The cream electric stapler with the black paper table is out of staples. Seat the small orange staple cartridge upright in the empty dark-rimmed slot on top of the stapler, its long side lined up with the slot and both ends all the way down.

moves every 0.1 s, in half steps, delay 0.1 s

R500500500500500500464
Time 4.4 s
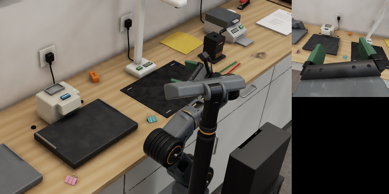C535 R545720610417513554550473582094e529732522

R502500506502498499500
R504498515504498495500
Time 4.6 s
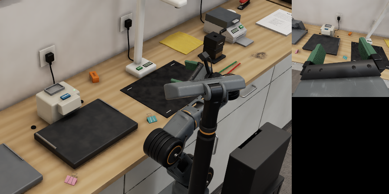C535 R545720610417513554550473582094e529732522

R504496529507494490500
R506496545512490483500
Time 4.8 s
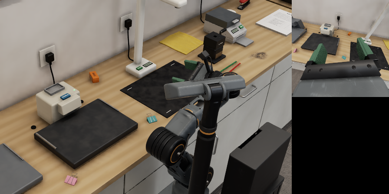C535 R545720612417514553548470583080e531731523

R506498561517488480500
R500500573519486476500
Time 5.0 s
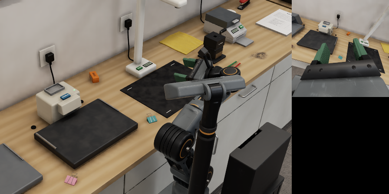C535 R546719620415518550539460583058e541726526

R492506579520486473500
R483510580521486474500
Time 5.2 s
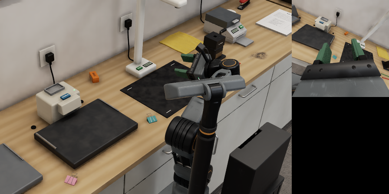C535 R545720626415523547532453582058e545723528

R474514575522486473500
R468518571521484472500
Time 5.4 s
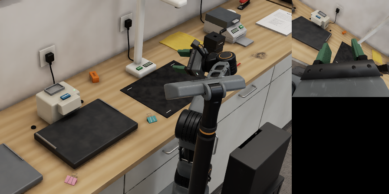C535 R543721635414527544522444579058e552720534

R464522569521484472500
R459526568522486473500
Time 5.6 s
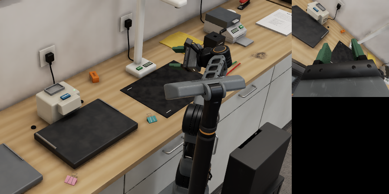C535 R539723643415534541510436576058e557718540

R455528564522486473500
R453528560521486474500
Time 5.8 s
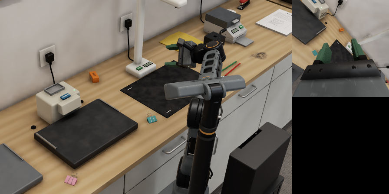C535 R534727650417539539499429570058e560717546

R452530559521486474500
R449532556521484472500
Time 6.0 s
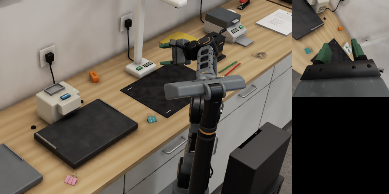C535 R529730657418545537488424564058e562716552

R448534554521484472500
R447534552522486473500
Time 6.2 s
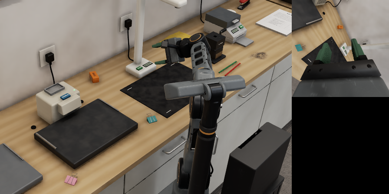C535 R522735664422552535472421555058e563716562

R446534551522486473500
R444536549521484472500
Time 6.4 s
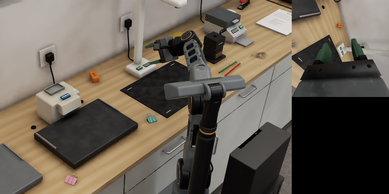C535 R517737668425556536464420548058e562716565

R444538549520484473500
R446538548521486474500
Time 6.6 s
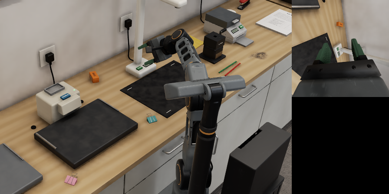C535 R511742674429561535452421540058e561717571

R445538546522486473500
R444538545522484473500
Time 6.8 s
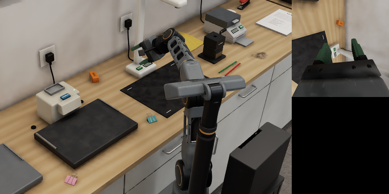C535 R505746679433565536443424530058e559718577

R442540543521484474500
R442540543521486472500
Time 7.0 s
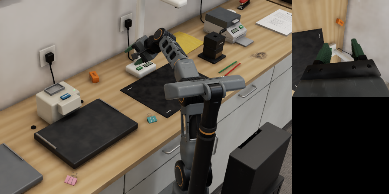C535 R497752685439569538431430518058e554721585

R442540543521486472500
R442542543522486473500
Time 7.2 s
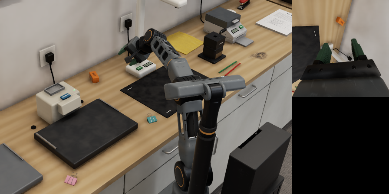C535 R490756690445573540423437508058e550724591

R444544542522484473500
R443544540521484474500
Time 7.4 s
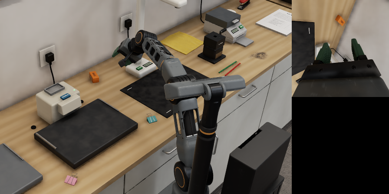C535 R484761694450575543417445498058e545728596

R443544540521486474500
R444546539521486472500
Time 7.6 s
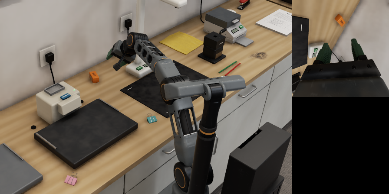C535 R479765698453576545413451492058e543730598

R446548538521484472500
R446550538522484473500
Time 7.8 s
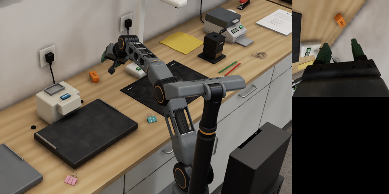C535 R473770702459577548409462483058e537735603

R449552538522486473500
R452554536521486474500
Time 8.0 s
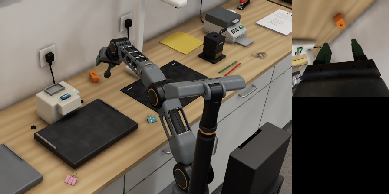C535 R466777707465577553407477473058e529745609

R458554534519486476500
R464550529518488477500
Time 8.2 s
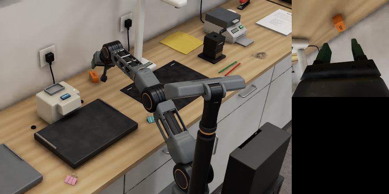C535 R461783711470576557407488466058e525754613

R476538521514490482500
R485526514510494490500
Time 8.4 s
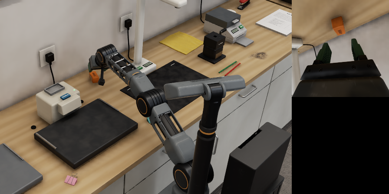C535 R459787713472576559407496463058e523758614

R493512508506496495500
hold
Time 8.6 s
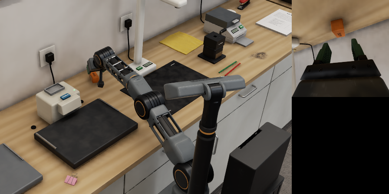C535 R457789714473574561408500460058e520762616

hold
hold
hold
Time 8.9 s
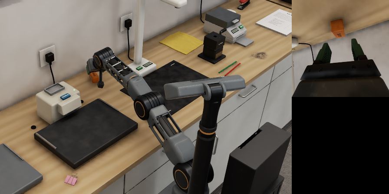C535 R457789714473574561408500460058e520762616

R501506504
R499512508501500502500
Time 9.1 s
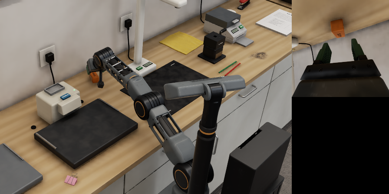C535 R457790715473574561408500460058e520763616

R500524513
R498530514504500502500
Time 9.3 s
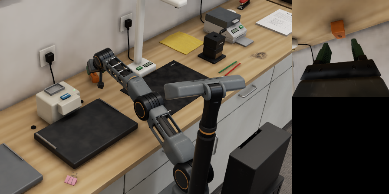C535 R457791715473574562408500460058e520764616

R497534512
R499532508
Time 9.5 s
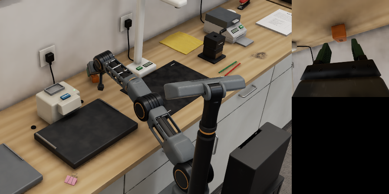C535 R457796717472573563408500460058e520765617

R499524506501502502500
R500514503
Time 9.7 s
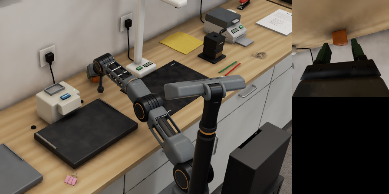C535 R457799718472573563408500460058e520766617

hold
hold
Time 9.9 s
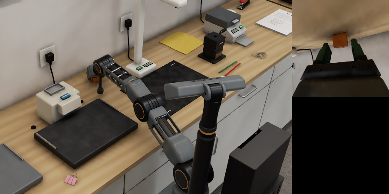C535 R457800718472572564408499461058e520766617

hold
R499500498500500500460
R500500500500500500460
R500500500500498500460
hold
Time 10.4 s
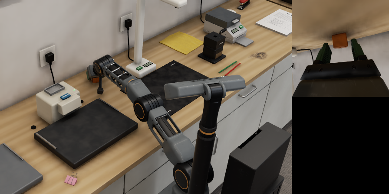C535 R457799718472572564408499461058e520766617

R500500500500500500460
R500500500500500500460
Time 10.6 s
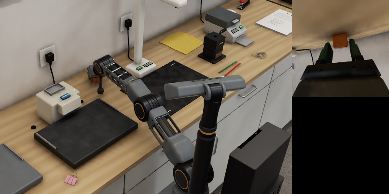C535 R457800718472572563408499460044e520766617

R500500500500500500465
hold
